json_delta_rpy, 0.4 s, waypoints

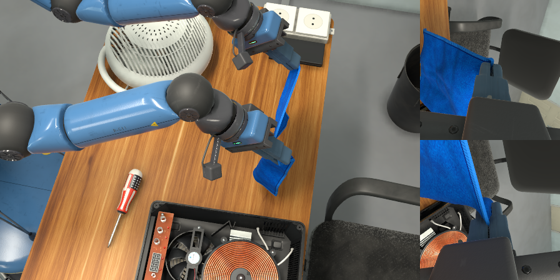R 851 -62 275, 72 0 -69, 69 -8 72, 6. L 842 146 273, 72 -1 -70, 69 -9 72, 2. Camera 809 -438 1108, -10 41 -90, 98 20 -1

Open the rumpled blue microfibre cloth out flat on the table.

{"right": {"position": {"x": -0.8, "y": -0.9, "z": -1.1}, "rotation": {"roll": 0.5, "pitch": 0.3, "yaw": 0.0}, "grip": 0.00}, "left": {"position": {"x": -1.1, "y": 1.0, "z": 0.1}, "rotation": {"roll": 0.2, "pitch": 0.0, "yaw": 0.3}, "grip": 0.00}}
